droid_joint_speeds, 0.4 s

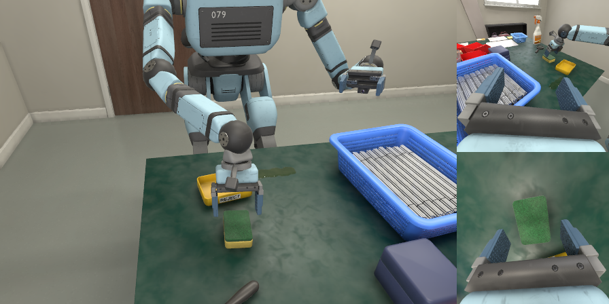R joints 66 4 -57 39 -141 71 36, 862 -132 69, 37 -4 -93, -10 -100 0, 91. L joints 7 33 -2 119 71 -38 144, 582 295 234, 77 -63 -7, -64 -76 -13, 94. Torso joints 255. Camera 1394 -245 604, -81 14 -57, 16 99 1

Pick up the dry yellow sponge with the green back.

[0.08, -0.25, 0.00, -0.65, 0.06, -0.35, -0.23, 0.08, 0.00, 0.00, 0.00, 0.00, 0.00, 0.00, 0.00, 0.00, 0.000]
